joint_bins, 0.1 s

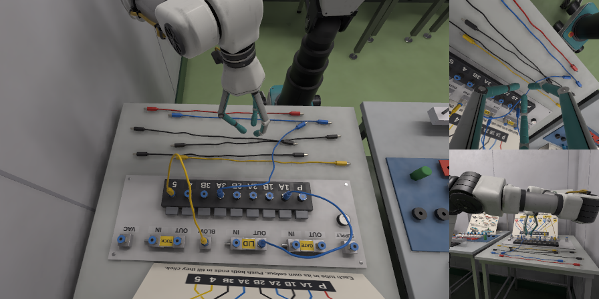R joints 54 75 -36 113 -90 94 117, 458 -312 137, 15 18 -97, -12 98 16, 22, tips 0 -18 200, 14 8 200, -15 9 200. Torso joints 305. Base. Camera 762 -381 654, -43 0 -90, 3 100 -1

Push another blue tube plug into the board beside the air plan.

127 124 127 125 133 130 137 30 128 128 128 127 127 128 128 128 128 128 128 128 128
